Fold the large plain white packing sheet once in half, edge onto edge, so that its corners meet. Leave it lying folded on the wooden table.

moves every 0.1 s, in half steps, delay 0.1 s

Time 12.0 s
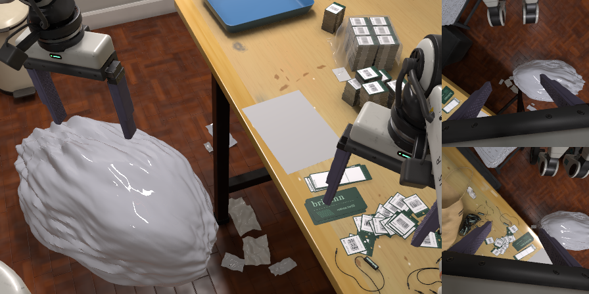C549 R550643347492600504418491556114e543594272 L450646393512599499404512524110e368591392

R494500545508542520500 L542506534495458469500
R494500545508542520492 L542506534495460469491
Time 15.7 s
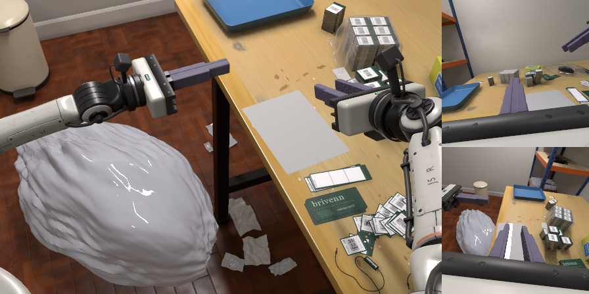C549 R546647412472550582595500532028e543606285 L503660443592500538538500408000e372668387

R500546500e501542499 L500546500e501542499
R500540500e500540500 L500540500e500538500
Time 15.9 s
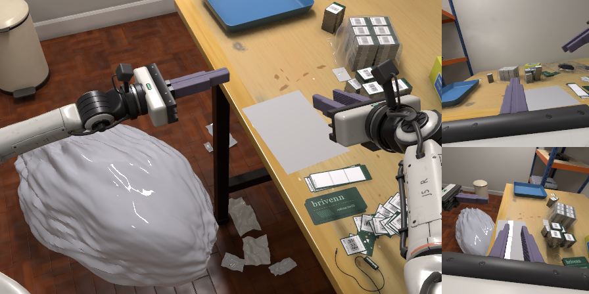C549 R546652412472550582595500532028e543611285 L503665443592500538538500408000e372673387

R500538500e500540500 L500540500e500538500
R500536500e500538500 L500536500e500538500
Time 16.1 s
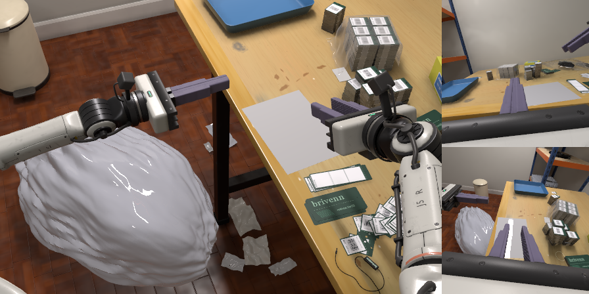C549 R546657412472550582595500532028e543615285 L503670443592500538538500408000e372677387

R500536500e500536500 L500536500e500538500
R500536500e500536500 L501534499e501538501
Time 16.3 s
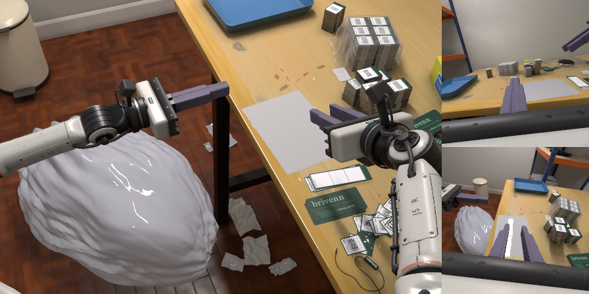C549 R546661412472550582595500532028e543619285 L503674443592500538538500408000e372681387

R500538500e500540500 L500538500e500540500
R500542500e500540500 L500540500e500540500
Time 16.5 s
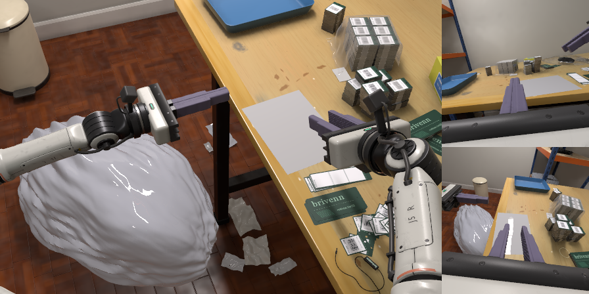C549 R546665412472550582595500532028e543623285 L503678443592500538538500408000e372685387

R500542500e500540500 L500542500e500540500
R500540500e500540500 L500540500e500540500
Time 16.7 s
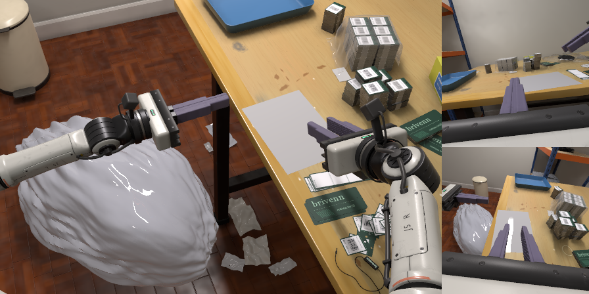C549 R546670412472550582595500532028e543628285 L503682443592500538538500408000e372690387

R500538500e500540500 L500538500e500540500
R500540500e500540500 L500540500e500540500
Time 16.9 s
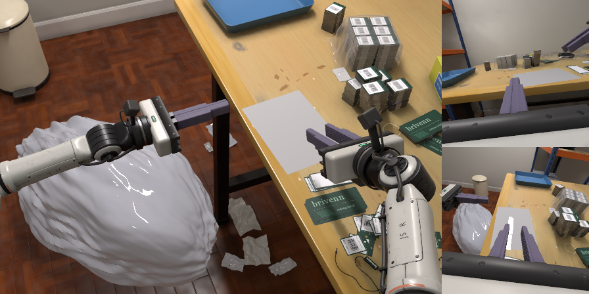C549 R546674412472550582595500532028e543632285 L503687443592500538538500408000e372694387

R500538500e500540500 L500538500e500538500
R500538500e500538500 L500538500e500538500
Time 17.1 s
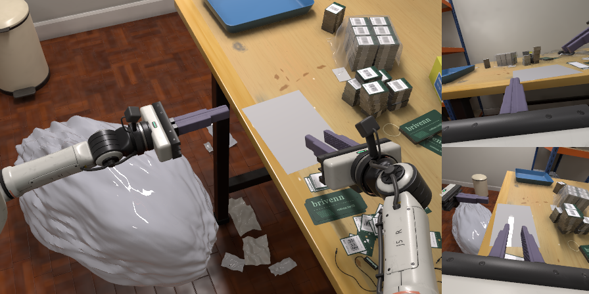C549 R546678412472550582595500532028e543637285 L503691443592500538538500408000e372698387

R500538500e500538500 L500538500e500538500
R500534500e500536500 L500534500e500536503
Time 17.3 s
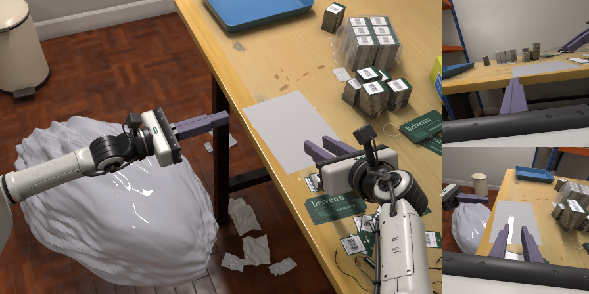C549 R546682412472550582595500532028e543641285 L503695443592500538538500408000e372703387

R500524500e497532500 L500524500e500534503
R500512500e497518500 L500512500e500520503
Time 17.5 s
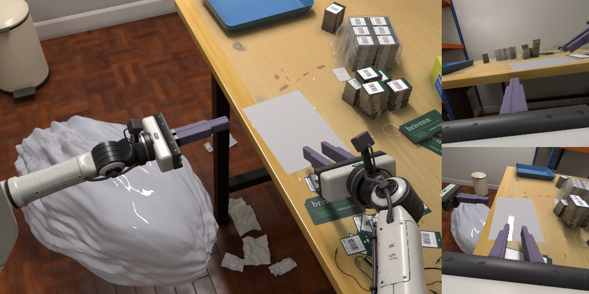C549 R546686412472550582595500532028e543644285 L503699443592500538538500408000e372706387

Re500506500 Le500506500
hold
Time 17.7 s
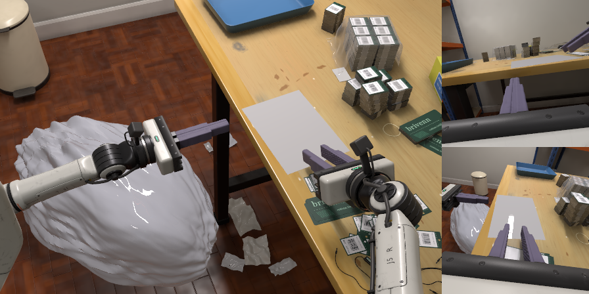C549 R546687412472550582595500532028e543645285 L503699443592500538538500408000e372707387

hold
hold
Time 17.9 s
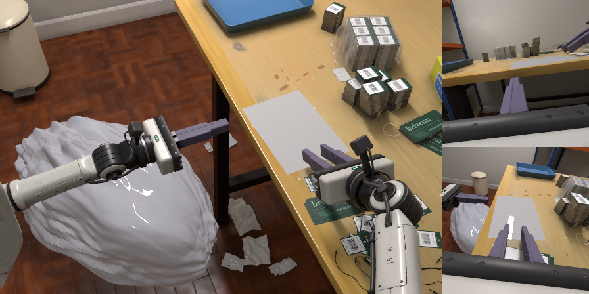C549 R546687412472550582595500532028e543645285 L503699443592500538538500408000e372707387

hold
R499510504 L503500503
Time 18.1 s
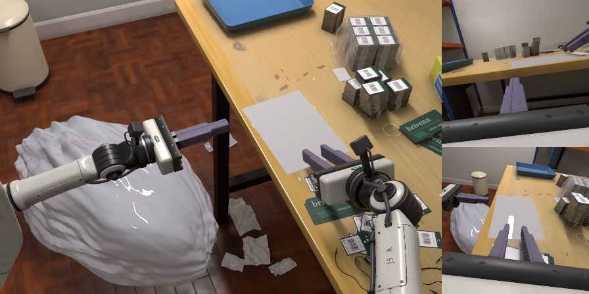C549 R546687412472550582595500532028e543645285 L503699443592500538538500408000e372707387

R496518510 L506500503
R497520508 L508500503
